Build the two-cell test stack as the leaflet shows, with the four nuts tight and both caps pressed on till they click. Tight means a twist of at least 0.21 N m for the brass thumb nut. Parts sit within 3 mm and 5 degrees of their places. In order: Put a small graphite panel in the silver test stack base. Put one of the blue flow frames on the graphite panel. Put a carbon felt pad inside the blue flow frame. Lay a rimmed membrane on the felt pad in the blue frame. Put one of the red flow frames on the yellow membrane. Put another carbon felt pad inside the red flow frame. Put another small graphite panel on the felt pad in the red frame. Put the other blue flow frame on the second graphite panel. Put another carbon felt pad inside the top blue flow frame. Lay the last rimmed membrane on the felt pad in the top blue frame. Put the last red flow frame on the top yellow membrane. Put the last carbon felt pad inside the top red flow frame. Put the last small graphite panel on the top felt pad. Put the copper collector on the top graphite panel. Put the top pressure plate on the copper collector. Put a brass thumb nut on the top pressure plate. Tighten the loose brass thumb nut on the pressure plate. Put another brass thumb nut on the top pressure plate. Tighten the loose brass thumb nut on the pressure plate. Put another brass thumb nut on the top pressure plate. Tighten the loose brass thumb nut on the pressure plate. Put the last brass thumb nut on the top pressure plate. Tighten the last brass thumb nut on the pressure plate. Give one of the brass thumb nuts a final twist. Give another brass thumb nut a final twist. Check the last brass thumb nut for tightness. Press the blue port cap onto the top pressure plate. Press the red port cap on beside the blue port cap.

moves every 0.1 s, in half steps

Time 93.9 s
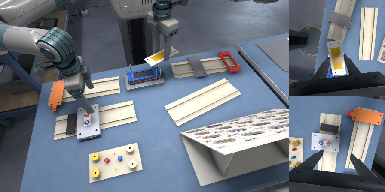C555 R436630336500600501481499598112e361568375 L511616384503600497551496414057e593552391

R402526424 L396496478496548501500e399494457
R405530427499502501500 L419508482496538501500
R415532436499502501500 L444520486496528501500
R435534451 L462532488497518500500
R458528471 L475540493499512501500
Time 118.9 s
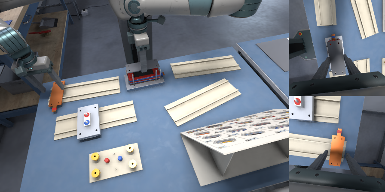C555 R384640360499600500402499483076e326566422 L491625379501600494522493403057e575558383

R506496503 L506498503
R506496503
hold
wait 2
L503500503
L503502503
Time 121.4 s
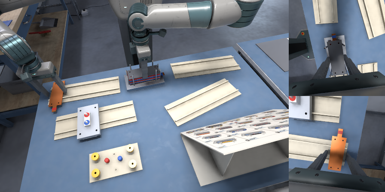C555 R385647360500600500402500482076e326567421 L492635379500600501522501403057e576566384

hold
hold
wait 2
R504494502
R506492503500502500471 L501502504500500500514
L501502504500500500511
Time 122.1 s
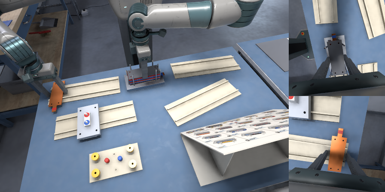C555 R385648360500600500402500482062e326568420 L492636379500600500522500403069e576566384

hold
L501498501
R504492502 L501494501
R518478505500506500500 L500472503e499476499
R539460510500514500500 L501446501
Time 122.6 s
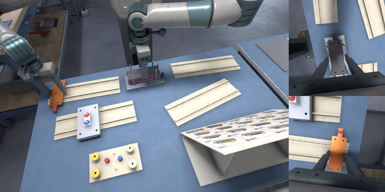C555 R386647360500600500401500485058e326568420 L492634379500600500522500403068e576565383

R573448515500528500500 L515412502
R602444521500540500500 L537396505
R622446519500546500500e547508412 L572410508
R628450519500548500500e557506402 L600440509
R627456518500550500500e563506400 L623472508
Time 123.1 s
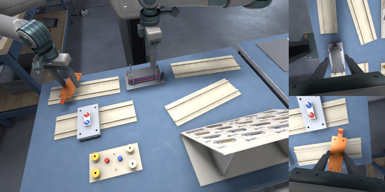C555 R409636363499600500401500515058e333569406 L504617379500600500522500403068e586553388

R624458520500550497500e567506404 L633492507
R622460525500552497500e573502405 L634502505
R623458526499550496500e577500406 L634502505
R625456525499550496500e588498404 L634502508
R626456523499550496500e601492403 L634504511
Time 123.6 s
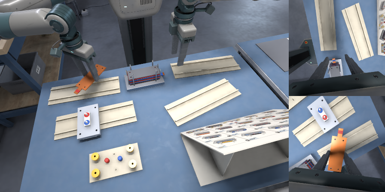C555 R435628368501600499414502551058e349569386 L533617380499600500522500403068e611555403

R623456523497552497500e607488406 L633502510
R621458523497552497500e615482412 L631504505
R619458524497550497500e620482418 L630506507
R618458526497550497500e621476425 L623510508
R617460529497550497500e630472432 L602518508
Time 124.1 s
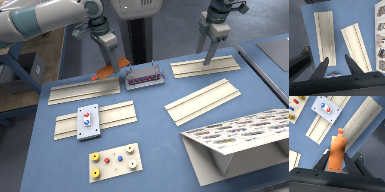C555 R461619373502600496439504579058e374565367 L560619381499600500522501403068e631558424

R619462530497550497500 L575520505
R619474527497550497500 L542518505
R615484523497548497500
R595500516497540497500
R572512514497530497500
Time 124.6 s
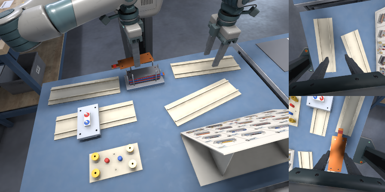C555 R486616377501600494469506595058e403561356 L568622382500600500522501403068e636560432

R548526511499520499500
R533534510499514499500
R519540507
R511540503499504499500
R503528503
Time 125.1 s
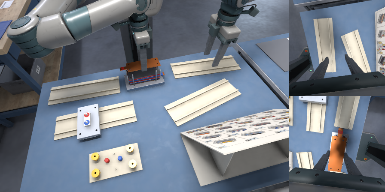C555 R492624378501600493478507597058e412566354 L568622382500600500522500403068e636560432

hold
L499498501
R499498501
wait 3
R497496503
R494498503 L494498500
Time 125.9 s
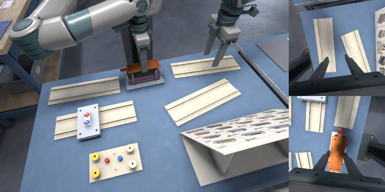C555 R492626378501600493478507597058e412567354 L568622382500600500522500403068e636560432

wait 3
L497496503
hold
hold
R496496501500502500500
R496498501
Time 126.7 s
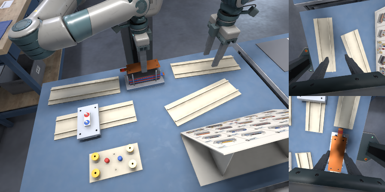C555 R492626378501600493478507597058e411567355 L567622382500600500522500403068e636560431

R496500501
R499502501
R499502501
R498502504
R497504506
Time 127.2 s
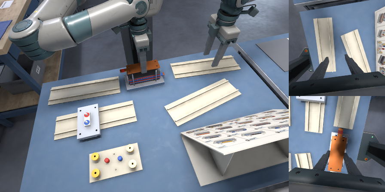C555 R491627378501600493479507597058e411568355 L567622382500600500522500403068e636560431

R496508504
R497514503
R496520501503500500500
R499526501508500500500
R500530500514500504500
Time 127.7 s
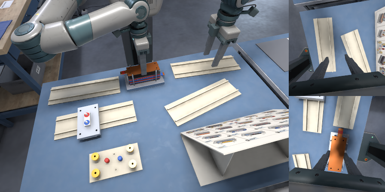C555 R491631378501600495478505597058e410571355 L567622382500600500522500403068e636560431

R500526500
R499518501
R497508503
hold
hold
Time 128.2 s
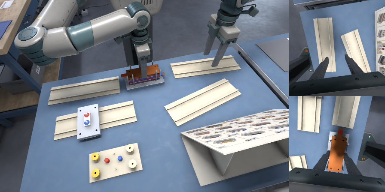C555 R491635378500600500478500598057e410574355 L567622382500600500522500403068e636560431

R499500501500500500500
hold
hold
R499502501500500500514
R499502501500500500510
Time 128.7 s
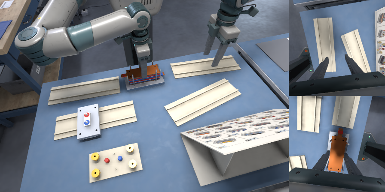C555 R491635378500600500478499598071e410574355 L567622382500600500522500403068e636560431

hold
hold
R497484503
R497460503e497468497
R493432498499504499500
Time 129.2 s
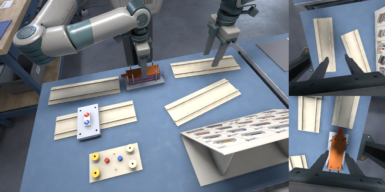C555 R491631379500600500478500598068e410573355 L567622382500600500522500403068e636560431

R482406489499512499500
R462410470500528500540
R438436443500546500500
R420470424500560500500
R409496415500568500500
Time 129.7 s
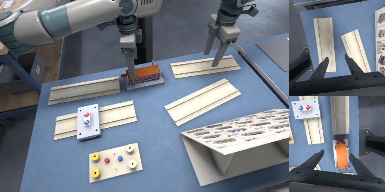C555 R481618368500600500507500600108e399563357 L567622382500600500522500403068e636560432

R407510412500570500500
R405514410500570500500
R404516412500570500500
R404514412499572501500
R407514412499572501500e435500532
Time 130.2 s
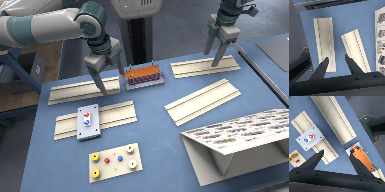C555 R461621348500600501557499582108e379565364 L567622382500600500522500403068e636560432

R410512412499570501500
R411514411499570501500
R411516411499570501500
R414526413499568501500
R416536416499564501500
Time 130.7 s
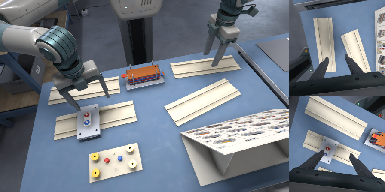C555 R442625329500600501590499543108e368566370 L567622382500600500522500403068e636560432

R433546431499552501500
R454552452497536500500
R476544473497520500500
hold
R497508497
